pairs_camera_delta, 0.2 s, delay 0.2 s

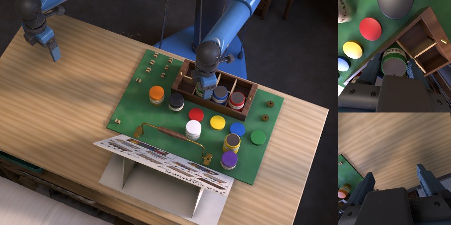R -409 -213 1633, 0 43 90, -76 -59 28, 94. L 123 -89 1739, 0 43 90, -25 -87 42, 60. Base. Camera 1614, 0 -43 -90

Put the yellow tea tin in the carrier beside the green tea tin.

R: position x=+0 y=+0 z=+0 | L: position x=+7 y=-11 z=-57 rotation rx=+0.4 ry=-1.0 rz=-2.3 grip=+4 | base forward=+0 left=+0 turn_left=+0.0
